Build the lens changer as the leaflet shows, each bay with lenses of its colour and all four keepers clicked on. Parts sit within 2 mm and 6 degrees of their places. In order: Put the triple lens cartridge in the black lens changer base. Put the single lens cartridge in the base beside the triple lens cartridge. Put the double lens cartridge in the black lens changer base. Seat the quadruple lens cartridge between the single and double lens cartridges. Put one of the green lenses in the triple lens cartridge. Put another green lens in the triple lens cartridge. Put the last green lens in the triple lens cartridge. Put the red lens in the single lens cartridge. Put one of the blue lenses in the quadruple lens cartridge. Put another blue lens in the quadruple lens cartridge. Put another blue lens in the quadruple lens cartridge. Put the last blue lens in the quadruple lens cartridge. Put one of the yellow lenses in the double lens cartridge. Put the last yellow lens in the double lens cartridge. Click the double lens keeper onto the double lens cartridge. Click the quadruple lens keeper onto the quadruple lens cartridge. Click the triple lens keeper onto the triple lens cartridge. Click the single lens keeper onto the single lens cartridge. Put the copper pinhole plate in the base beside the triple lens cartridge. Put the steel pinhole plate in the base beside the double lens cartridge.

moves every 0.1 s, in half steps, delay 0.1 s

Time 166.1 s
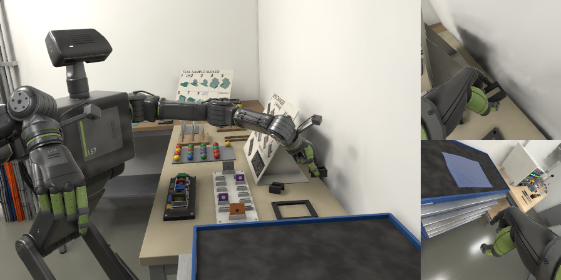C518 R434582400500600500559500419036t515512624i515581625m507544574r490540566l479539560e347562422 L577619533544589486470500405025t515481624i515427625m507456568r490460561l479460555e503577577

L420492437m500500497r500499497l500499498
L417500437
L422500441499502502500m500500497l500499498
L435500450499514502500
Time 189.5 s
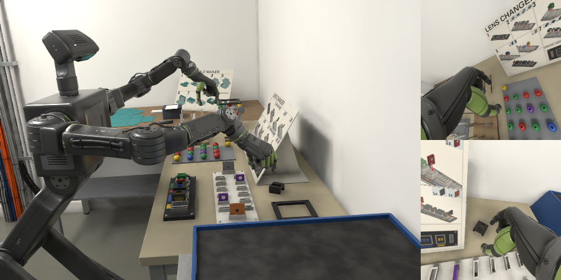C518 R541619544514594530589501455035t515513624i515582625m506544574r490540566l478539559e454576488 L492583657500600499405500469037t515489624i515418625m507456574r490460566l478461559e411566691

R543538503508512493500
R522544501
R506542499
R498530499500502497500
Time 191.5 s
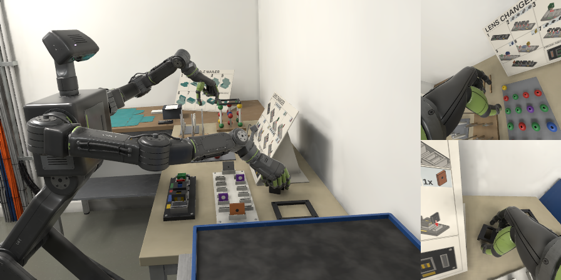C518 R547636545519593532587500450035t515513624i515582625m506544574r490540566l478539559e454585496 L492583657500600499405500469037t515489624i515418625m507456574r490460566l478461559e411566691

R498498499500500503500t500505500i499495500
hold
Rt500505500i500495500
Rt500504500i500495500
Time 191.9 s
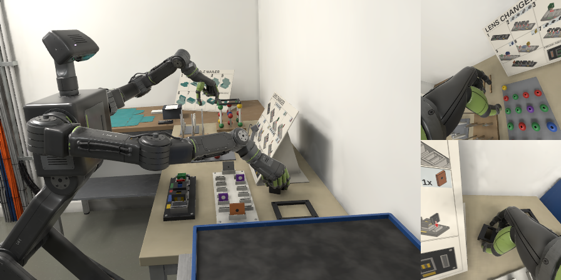C518 R547636545518593532587501450029t515517624i515578625m506544574r490540566l478539559e454585497 L492583657500600499405500469037t515489624i515418625m507456574r490460566l478461559e411566691

Rt500503500i500495500
Rt500503500i500495500
Rt500503500i500494500
Rt500504500i500499500
Rt501507499i501493498m500500499
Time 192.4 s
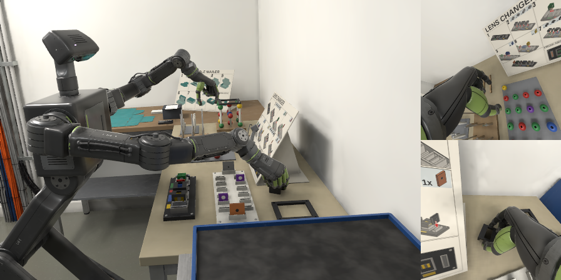C518 R547636545518593532587501450023t515520624i515572626m506544574r490540566l478539559e454585497 L492583657500600499405500469037t515489624i515418625m507456574r490460566l478461559e411566691

R497494500t501515497i502485496m500500497r500500497l500500498
R497476500t502521495i503478494l501500497
R496452499501498498500m500500497r500500497
R494424498t502521495i503478494m500500497r500500497l501501498
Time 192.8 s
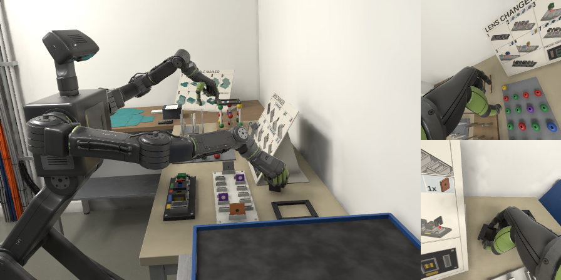C518 R547633546518593532587501450021t515521624i516571625m506544571r490540563l479540557e454584496 L492583657500600499405500469037t515489624i515418625m507456574r490460566l478461559e411566691

R486410502500498500500i502479494m500500497r500500497l501500498
R456426512500496500500m500500497r500500497l500500498
R423456522500496500500
R408480525500496500500m500500497r500501497l500500498
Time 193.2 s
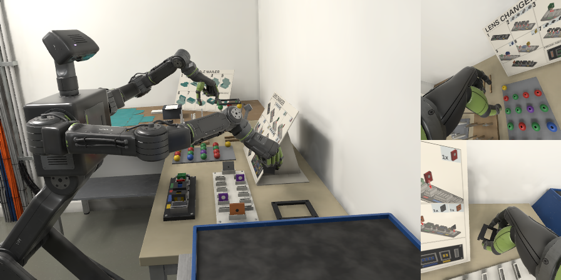C518 R540617548518593533588500452021t515521624i515570625m506544568r490540560l479540554e454576491 L492583657500600499405500469037t515489624i515418625m507456574r490460566l478461559e411566691

R401494528
R400500532500496500500t502522494m500500497l500501498e492508474
R401500535e495510486
R402500539500496503500m500501498r499501499l500501499
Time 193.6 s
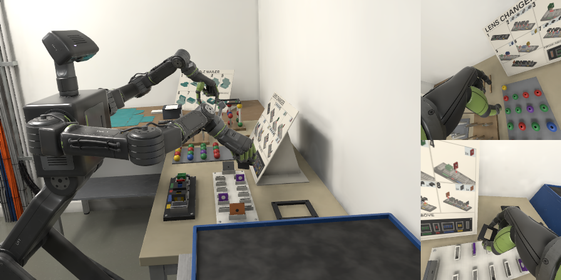C518 R516616555518593533589499454021t515521624i515570625m506544564r490541557l478541552e451576481 L492583657500600499405500469037t515489624i515418625m507456574r490460566l478461559e411566690

R403498544
R407502550500496503500
R410500555r500501499l500501499
R414500560500496500500
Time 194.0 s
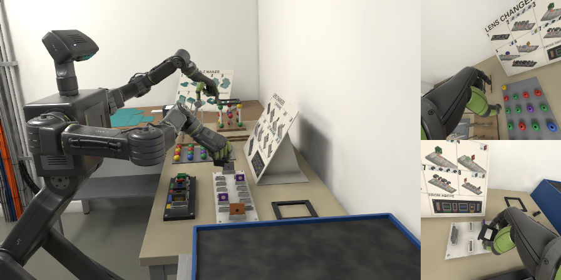C518 R496616566516593534590500456021t515522624i515571625m506545563r490542556l478541552e453576484 L492583657500600499405500469037t515489624i515418625m507456574r490460566l478461559e411566691

R417500565500494500500
R419498569
R423498572499496502500e512482577
R427498573500496500500e508470582
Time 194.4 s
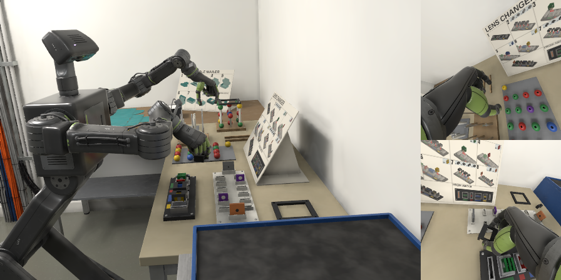C518 R481616579516593534591500459021t515522624i515570625m506545563r490542556l478542551e455576494 L492583657500600499405500469037t515489624i515418625m507456574r490460566l478461559e411566690

R428500571502496501500e503480582
R437516560e497502576
R450536550500496500500
R469552527
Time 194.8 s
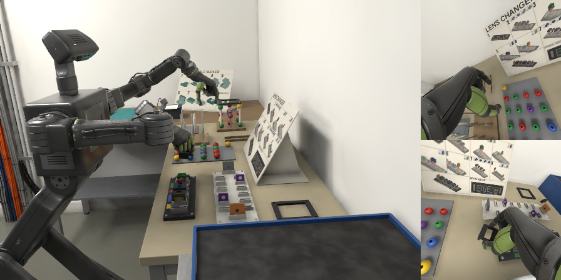C518 R466619594514593534592500461021t515522624i515570625m506545563r490542556l478542551e456572511 L492583657500600499405500469037t515489624i515418625m507456574r490460566l478461559e411565690

R490556507
R497550498e496544502
R497542498500498500500e494554498
R498528499e494544498
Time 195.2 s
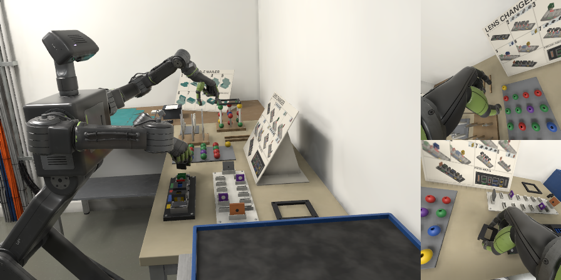C518 R464632596514593534593500463021t515522624i515570625m506545563r490542556l478542551e454583516 L492583657500600499405500469037t515489624i515418625m507456574r490460566l478461559e411566690

R498516499e496526499
Re497514500
hold
Rt500521495r500501500
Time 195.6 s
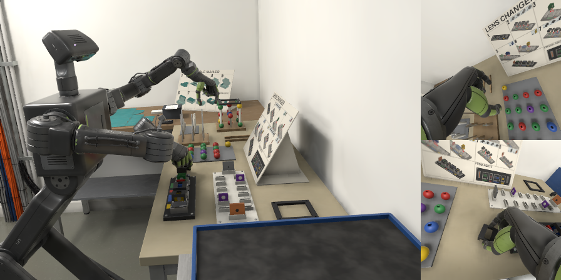C518 R464634596514593534593500463021t515522624i515570625m506545563r490542556l478542551e454587515 L492583657500600499405500469037t515489624i515418625m507456574r490460566l478461559e411566690

hold
hold
hold
hold
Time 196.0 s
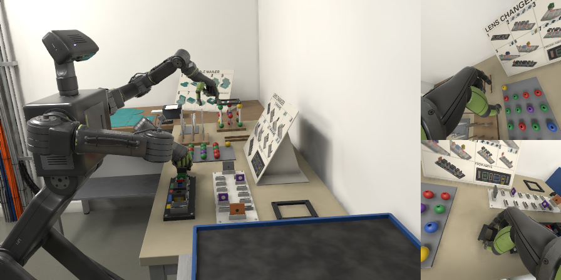C518 R464634596514593534593500463021t514521624i515570625m506545563r490543556l478542551e454587515 L492583657500600499405500469037t515489624i515418625m507456574r490460566l478461559e411566690

Rt503522494
hold
hold
hold
hold
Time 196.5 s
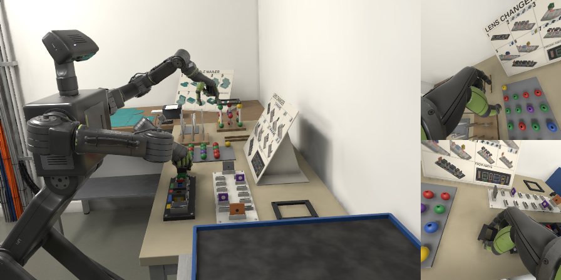C518 R464634596514593534593500463021t514522624i515571625m506545563r490543556l478542551e454587515 L492583657500600499405500469037t515489624i515418625m507456574r490460566l478461559e411566690

R498504499503502502500
R498510499504504505500
R500512497
R497510498
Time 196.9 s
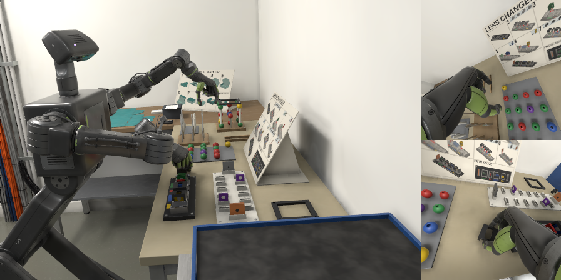C518 R464636596512593535592503461021t515522624i515571625m506545563r490543556l478542551e453588515 L492583657500600499405500469037t515489624i515418625m507456574r490460566l478461559e411566690

R497504498
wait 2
R497502498t501511498i502489498
Rt500501500i500500501
Rt500498500i500502500
R498502499t500496500i500504500
Rt500490500i500510500m500499503r500499502l500499501
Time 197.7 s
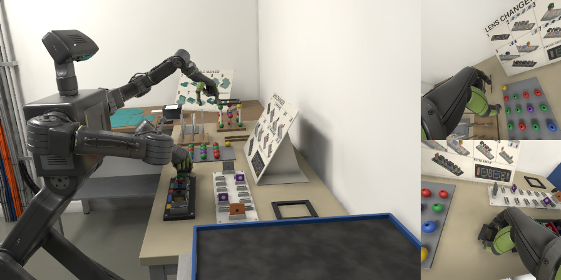C518 R464637596513593536592502461024t515520624i515573625m506545563r490543556l478542551e453588515 L492583657500600499405500469037t515489624i515418625m507456574r490460566l478461559e411566690

Rt500490500i500510500m500500506r500500504l501498505
R497498498t500494500i500506500m500500506r500499503l500499503
R497494498t500499500m500500506r500498506l501499505
R497478498m500499505l501499504
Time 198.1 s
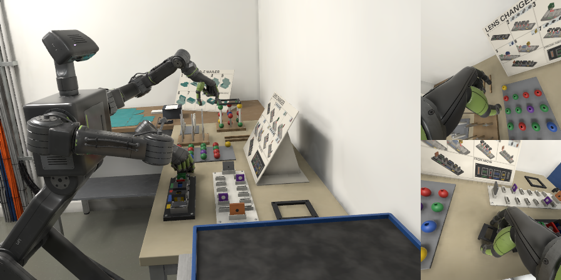C518 R464637596512593535592503461038t515510624i515583626m506544569r490542560l478540554e453588515 L492583657500600499405500469037t515489624i515418625m507456574r490460566l478461559e411566690

R498462499500496500500m500499504r500500503
R500464500497484500500r500500502l500500502
R501476498494472501500r500500502l500500502
R501482498492466501500m500500501
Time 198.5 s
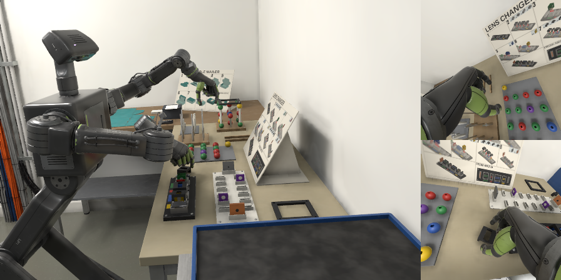C518 R464631597509593535595502469037t515511624i515582626m506543574r490541564l479539559e454583512 L492583657500600499405500469037t515489624i515418625m507456574r490460566l478461559e411566690

R500482500492466501500
R500482500492466501500
R498484499493466500500
R498484499493464500500e501486478
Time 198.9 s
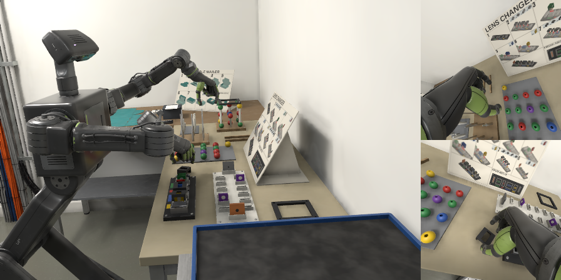C518 R464628597501595530600502492037t515511624i515582626m506543574r490541566l479539560e455579509 L492583657500600499405500469037t515489624i515418625m507456574r490460566l478461559e411566690

R500484500493464500500
R500482500492466497500
R498482499492466497500
R498484499492466497500
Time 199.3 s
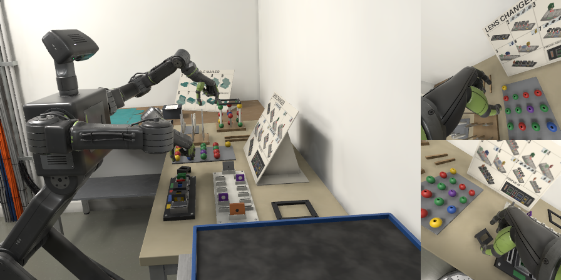C518 R464624597494597522598501522037t515511624i515582626m506543574r490541566l479539560e456574503 L492583657500600499405500469037t515489624i515418625m507456574r490460566l478461559e411565690

R500484500494466498500
R499482502494466498500
R497482500494466495500
R496484499494466495500
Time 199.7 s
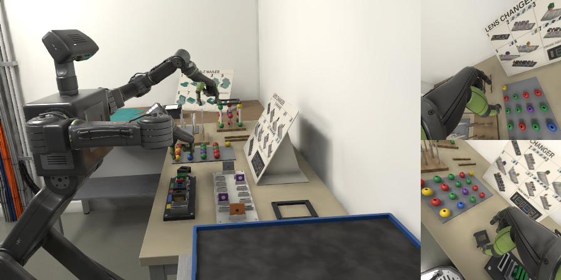C518 R464622597491598516590501544037t515511624i515582626m506543574r490541566l479539560e456571501 L492583657500600499405500469037t515489624i515418625m507456574r490460566l478461559e411565690

R496486499494466495500
R497492500495466494500
R494502501495466494500
R494510501495466494500
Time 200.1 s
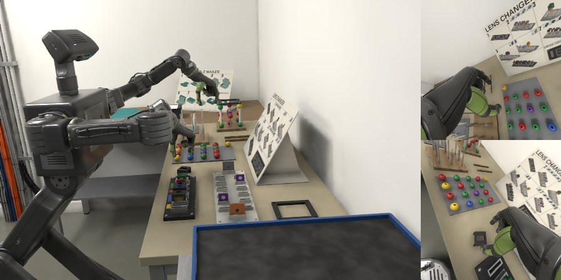C518 R464620597492599508573500568037t515511624i515582626m506543574r490541566l479539560e455568498 L492583657500600499405500469037t515489624i515418625m507456574r490460566l478461559e411565690

R496510499495466494500
R496512499495466494500
R496512499496466492500
R496512499498466493500
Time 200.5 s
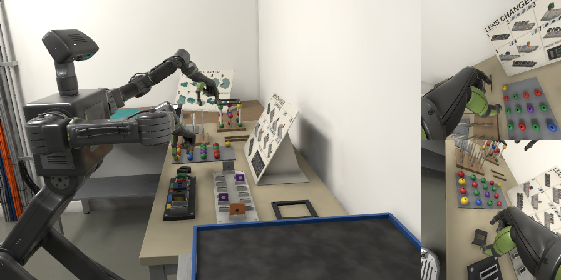C518 R463623597496600502553500585037t515511624i515582626m506543574r490541566l479539560e455568498 L492583657500600499405500469037t515489624i515418625m507456574r490460566l478461559e411565690

R498514499498470493500
R498524499499482494500
R497532498
R497526498
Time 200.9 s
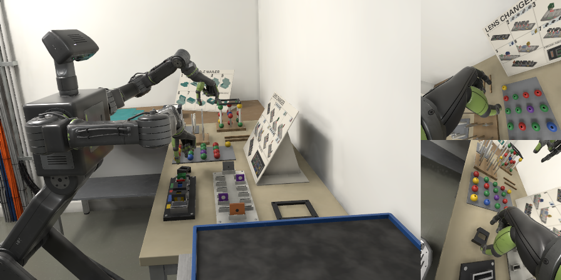C518 R463627597500600500536500593037t515511624i515582626m506543574r490541566l479539560e455571497 L492583657500600499405500469037t515489624i515418625m507456574r490460566l478461559e411565690

R498516499500500500500
hold
R497500498
hold
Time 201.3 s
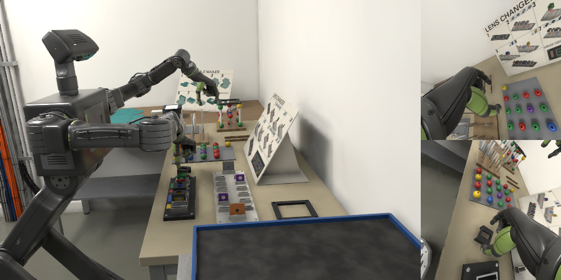C518 R463631597500600500536500593037t515511624i515582626m506543574r490541566l479539560e455573498 L492583657500600499405500469037t515489624i515418625m507456574r490460566l478461559e411565690

hold
hold
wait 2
R501514498500502500500
R501530498500504500500
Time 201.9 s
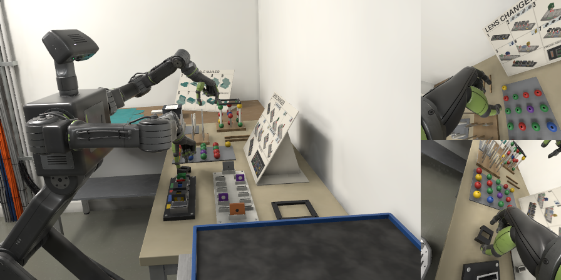C518 R463632597500600500537500593037t515511624i515582626m506543574r490541566l479539560e455573498 L492583657500600499405500469037t515489624i515418625m507456574r490460566l478461559e411565690

R500532500500504500500
R500524500
R498512499
hold
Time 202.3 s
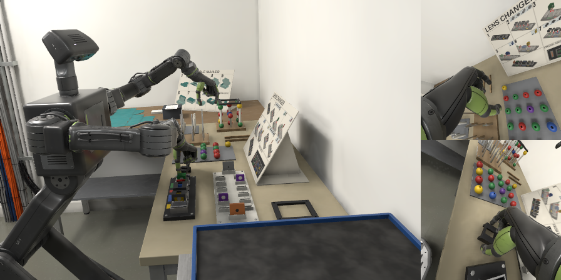C518 R464638597500600500538500592037t515511624i515582626m506543574r490541566l479539560e455577498 L492583657500600499405500469037t515489624i515418625m507456574r490460566l478461559e411565690

hold
R497500498t500505500i500495500
hold
Ri500495500
Rt500504500i500495500
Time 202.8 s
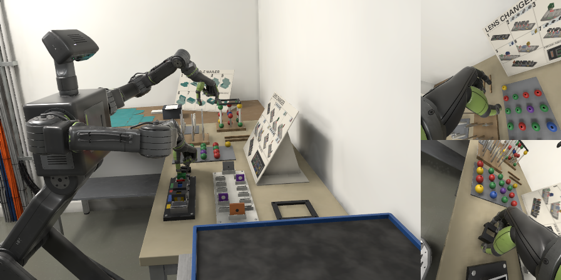C518 R463638597500600500538500592030t515515624i515578626m506543574r490541566l479539560e455577498 L492583657500600499405500469037t515489624i515418625m507456574r490460566l478461559e411565690

Ri500495500
Rt500504500i500494500
Rt500499500i500499500
Rt501507499i501492499m500500499l500500499
Rt501516497i502484496m500500497r500500497l500500497
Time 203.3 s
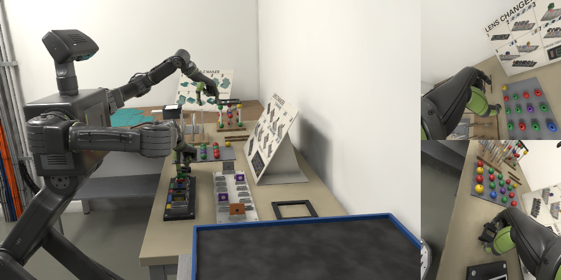C518 R463638597500600500538500592026t515517625i515574626m506543574r490541566l479539560e455577498 L492583657500600499405500469037t515489624i515418625m507456574r490460566l478461559e411565690

R500496497t502523495i503479494l501500497
R498478499500502500500m500500497r500500497
R498460499500504500500t502523495i502479495m500500497r500500497l501501498
R497450498500516500500m500500497l500500498
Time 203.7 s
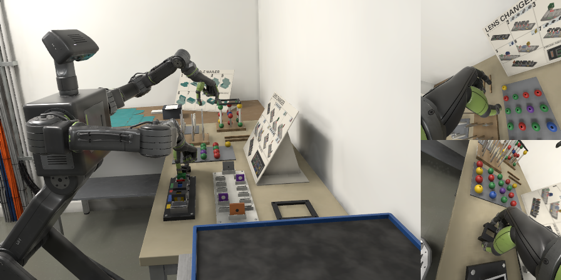C518 R464635597500600500539500592024t515519624i516572625m506543571r490541562l479539557e455575498 L492583657500600499405500469037t515489624i515418625m507456574r490460566l478461559e411565690

R497448498500530500500m500500497r500500497l500500498
R497448498500534500500i502479494m500500497r500500497l500500498
R496450495500534500500
R498454483500534500500m500500497r500501497l500501498
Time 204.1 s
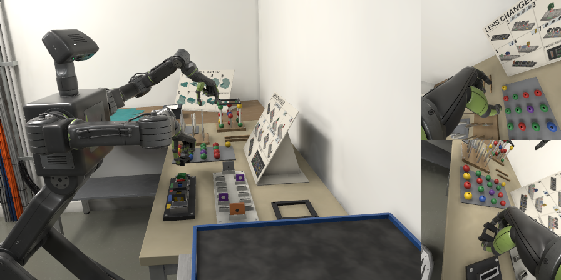C518 R464626597500600500555500583024t515519624i515572625m506543567r490540559l479540554e455570499 L492583657500600499405500469037t515489624i515418625m507456574r490460566l478461559e411565690

R499460472500534500500
R500476460500536500500
R501488453500534500500m500501498r499501499l500501499
R499494449500534500500
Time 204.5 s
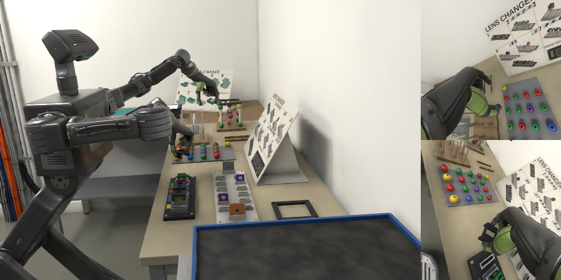C518 R464618591500600500576500565024t515519624i515572625m506543564r490541557l479541552e455564498 L492583657500600499405500469037t515489624i515418625m507456574r490460566l478461559e411565690

R499496449500534500500
R499498449500534500500
R500500450497534500500
R500500450497534500500e498504486
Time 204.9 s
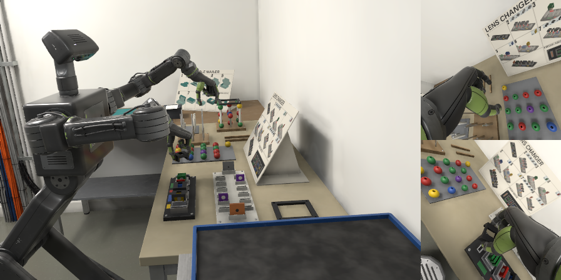C518 R464617579500600501592499540024t515519624i515572625m506544563r490542556l478542552e454563491 L492583657500600499405500469037t515489624i515418625m507456574r490460566l478461559e411565690

R499498449500534500500
R499500449500534500500
R500502450500534500500 L497496498
R499510459499526502500
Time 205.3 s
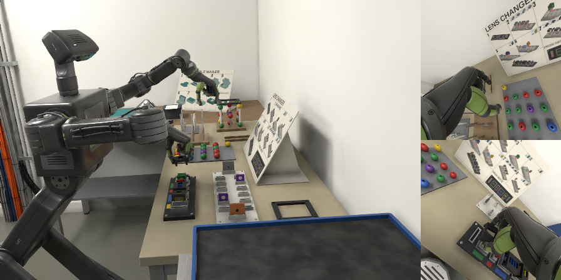C518 R465618568500600501599500515024t515519624i515572625m506544563r490542556l478542552e453564487 L492583657500600499405500469037t515489624i515418625m507456574r490460566l478461559e411566690

R499516469497518500500
R499514482
R499512492
R498506496500500500500
